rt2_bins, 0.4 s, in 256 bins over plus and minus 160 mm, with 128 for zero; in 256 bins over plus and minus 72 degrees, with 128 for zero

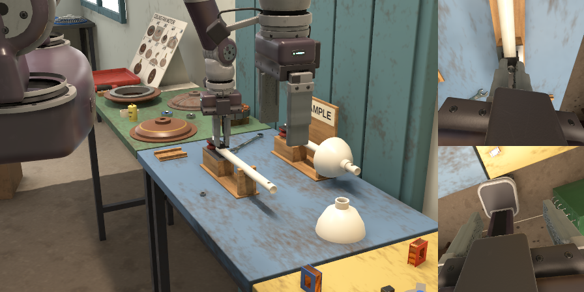R 397 -191 1134, 0 0 -100, 0 -100 0, 94. L 463 365 913, 0 -1 -100, -99 11 0, 13. Camera 125 -855 1368, 25 90 -35, 96 -27 -2

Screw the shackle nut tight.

0 128 128 128 128 128 128 0 128 127 128 128 128 104 228
